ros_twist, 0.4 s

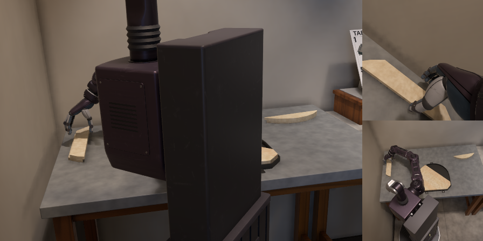R 609 -302 62, -3 7 -100, 75 66 2, 61, tips 12 3 105, 17 76 106, 3 77 106, -11 76 102, -23 78 91. Base. Camera -432 610 527, 53 -79 -32, -84 -54 -5

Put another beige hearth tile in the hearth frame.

twist: {linear: {x: 0.001, y: -0.001, z: -0.005}, angular: {x: 0.00, y: 0.00, z: 0.00}}
gripper: {position: 0.061}
thumb: {thumb_x: 0.000, thumb_y: 0.000, thumb_z: 0.000}
index: {index_x: 0.000, index_y: 0.000, index_z: 0.000}
middle: {middle_x: 0.000, middle_y: 0.000, middle_z: 0.000}
ring: {ring_x: 0.000, ring_y: 0.000, ring_z: 0.000}
little: {little_x: 0.000, little_y: 0.000, little_z: 0.000}
cmd_vel: {linear: {x: 0.000, y: 0.000}, angular: {z: 0.000}}
